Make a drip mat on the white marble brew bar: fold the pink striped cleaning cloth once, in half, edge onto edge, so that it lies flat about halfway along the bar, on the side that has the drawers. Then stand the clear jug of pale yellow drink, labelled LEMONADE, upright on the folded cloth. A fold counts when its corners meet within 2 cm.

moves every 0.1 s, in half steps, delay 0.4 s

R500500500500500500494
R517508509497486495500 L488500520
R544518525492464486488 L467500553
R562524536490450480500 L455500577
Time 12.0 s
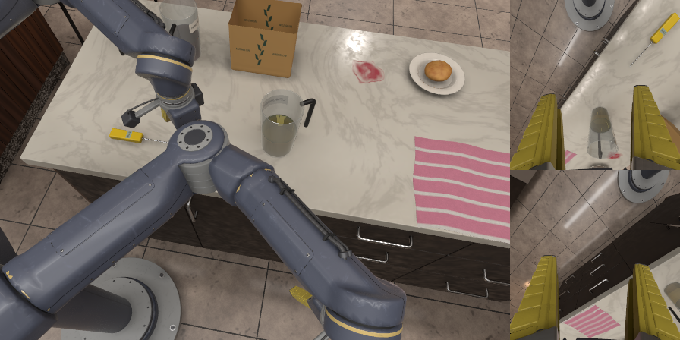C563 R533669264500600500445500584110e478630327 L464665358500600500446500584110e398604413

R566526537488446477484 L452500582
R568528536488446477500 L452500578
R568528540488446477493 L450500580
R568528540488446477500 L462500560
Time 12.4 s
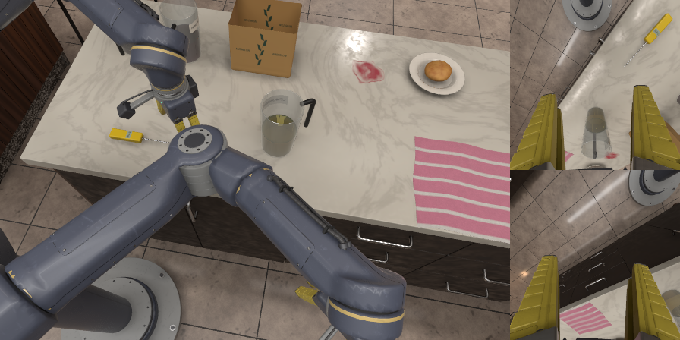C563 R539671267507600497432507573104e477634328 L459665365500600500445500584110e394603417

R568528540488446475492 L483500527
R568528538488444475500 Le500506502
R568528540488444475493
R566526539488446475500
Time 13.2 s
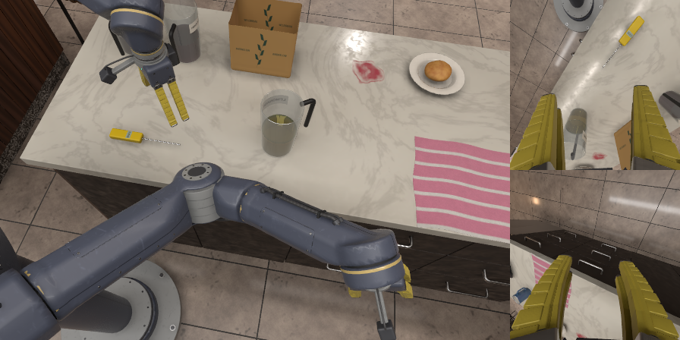C563 R568683283541591498409541501075e475661324 L448665384500600500446500584110e376604430

R561530540468458474496
R561530542465460473500
R559530542463460470500
R559532542463460470500
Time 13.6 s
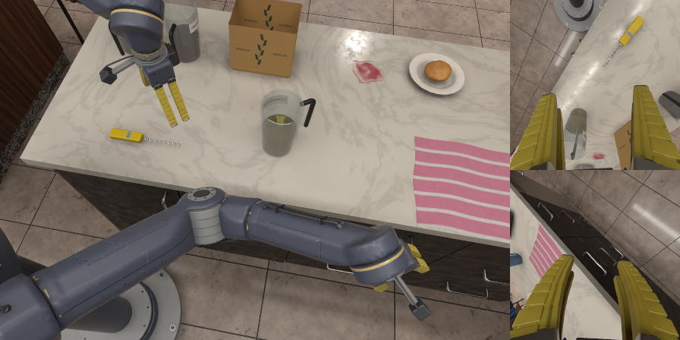C563 R581689291553584505423551462070e476673316 L448665384500600500446500584110e376604430

R556532546465460473496
R556532546463460472500
R556532546463460472500
R557532544465460471500
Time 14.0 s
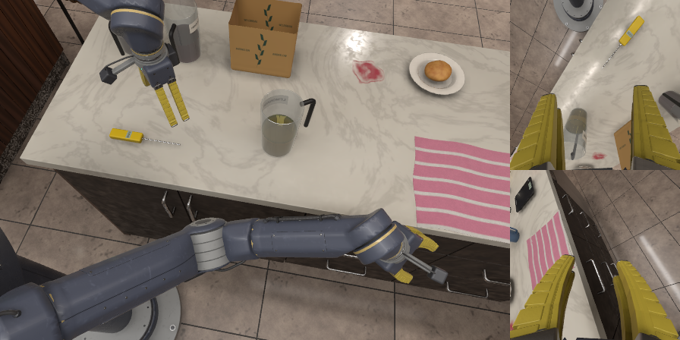C563 R594695300567574501448548429067e476687304 L448665384500600500446500584110e376604430

R557532544465460471496
R554534545463460472500
R554532545463460472500e534476462
R550538536472468478500
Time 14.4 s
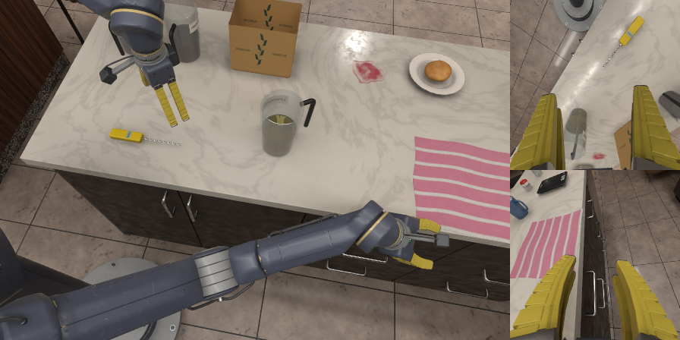C563 R606702310579561502479531407064e480694290 L448665384500600500446500584110e376604430

R542548526484480487500
R528538516493490493500
R511518506
hold
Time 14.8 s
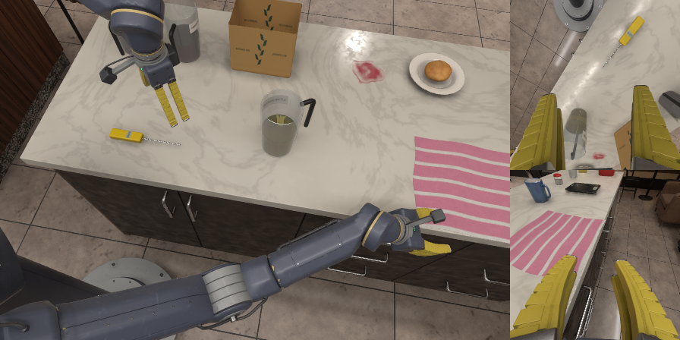C563 R618709319588547511509506401061e486692279 L448665384500600500446500584110e376604430

hold
R502502500
R504518501500500498500
R506534501501500496500
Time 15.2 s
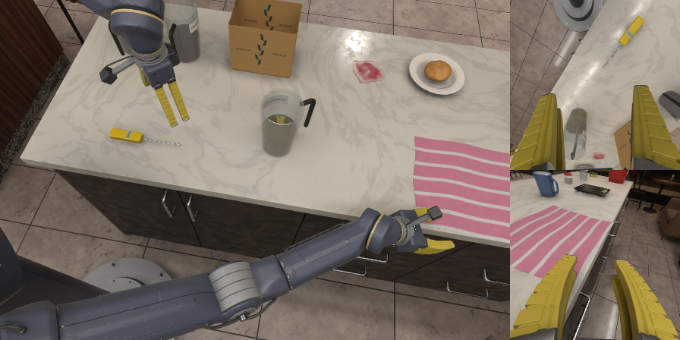C563 R622716322589544514515500401061e491685279 L448665384500600500446500584110e376603430

R506538501501500496500
R504530501501500496500
R502524500
R500520502
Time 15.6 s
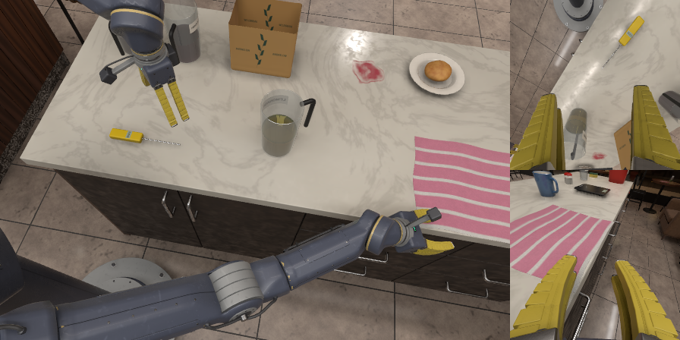C563 R623718322589543514515500401061e491684279 L448665384500600500446500584110e376603430

R498516500
L502500500
hold
hold
